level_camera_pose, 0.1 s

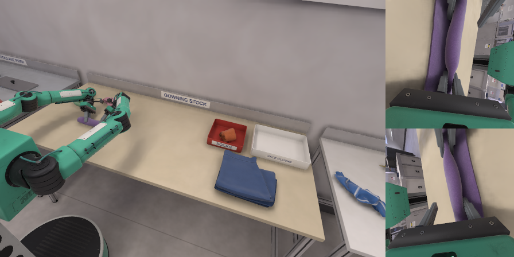R -533 856 1080, -55 63 -55, 21 74 64, 63. L -667 876 1123, 10 57 -82, -20 -80 -57, 11. Base. Camera 901, 4 62 78, 100 -7 0
R367714520445563445521574564063 L333719531510557418480420443011 B500500500

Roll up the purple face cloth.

R367713522446570453523566571064 L333719531510556418480420443008
